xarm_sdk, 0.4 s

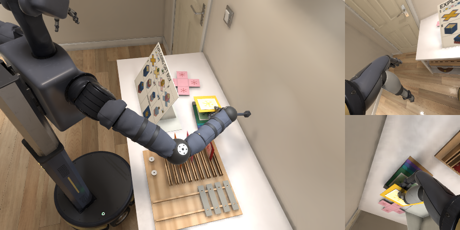R 608 -420 91, 64 72 -27, -20 -18 -96, 0, tips 15 39 124, 23 52 126, 6 53 125, -10 43 55, -22 42 51. L 317 374 342, 0 0 -100, -100 0 0, 96, tips 15 12 123, 21 -106 124, 4 -106 125, -13 -107 122, -28 -104 102. Base. Camera -168 -729 1002, 50 38 -78, 66 -75 6
right.set_servo_cartesian([607.7, -420.2, 91.2, -105.7, 1.7, -42.1])
right.set_gripper_position(0)
right.move_thumb(14.8, 39.4, 123.9)
right.move_index(23.0, 52.4, 125.7)
right.move_middle(6.1, 53.0, 125.0)
right.move_ring(-9.9, 42.9, 55.5)
right.move_little(-21.8, 42.0, 50.8)
left.set_servo_cartesian([317.0, 374.0, 342.3, 180.0, 0.0, -90.0])
left.set_gripper_position(850)
left.move_thumb(15.0, 12.0, 123.1)
left.move_index(21.1, -105.6, 124.2)
left.move_middle(4.0, -106.2, 125.3)
left.move_ring(-12.6, -106.9, 121.5)
left.move_little(-28.1, -104.4, 102.2)
base.move(0.0, 0.0, 0.0)

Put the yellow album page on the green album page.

right.set_servo_cartesian([607.6, -419.0, 79.3, -107.4, 0.8, -42.7])
right.move_thumb(17.9, 62.2, 113.9)
right.move_index(20.8, 40.1, 120.7)
right.move_middle(4.9, 42.4, 119.9)
right.move_ring(-10.0, 43.1, 55.2)
right.move_little(-21.1, 41.2, 51.4)
left.set_servo_cartesian([316.8, 374.1, 342.2, 180.0, 0.0, -90.0])
